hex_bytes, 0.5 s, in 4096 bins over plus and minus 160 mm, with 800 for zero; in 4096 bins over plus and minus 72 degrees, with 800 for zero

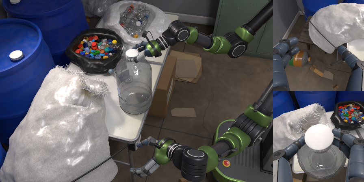R -49 797 964, -78 55 30, 36 1 93, 52, tips 0 -34 145, 12 36 146, -12 36 146. L -32 860 473, -81 57 12, 15 0 99, 88, tips 0 53 145, 12 -52 147, -12 -52 147. Camera 1153, -3 73 68, 100 4 0

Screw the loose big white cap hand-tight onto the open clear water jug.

8087E780A62B800938B3B8008008008008008008008008008008018008008008004D8800800800800800800800800800
